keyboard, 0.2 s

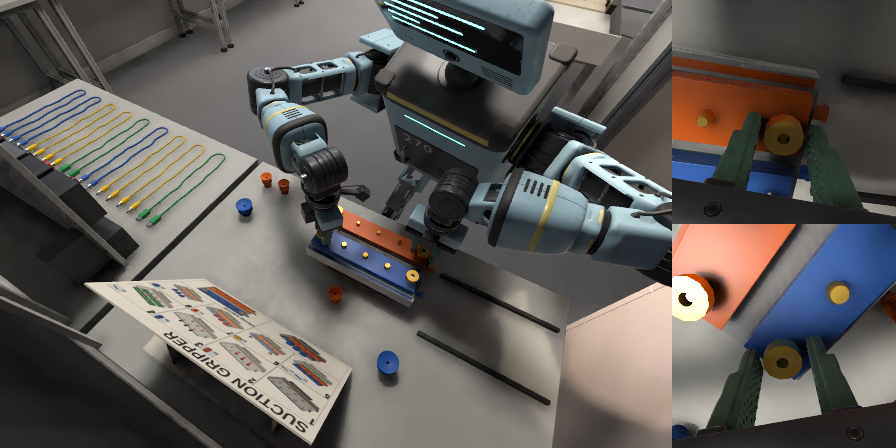R -11 617 411, -1 100 1, 38 1 -93, 36. L 225 619 363, 1 100 1, 84 0 -54, 36. Base. Camera 729, 3 82 58, 100 -3 0

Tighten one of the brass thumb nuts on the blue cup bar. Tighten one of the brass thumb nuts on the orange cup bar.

R> q22 l1 L> q23
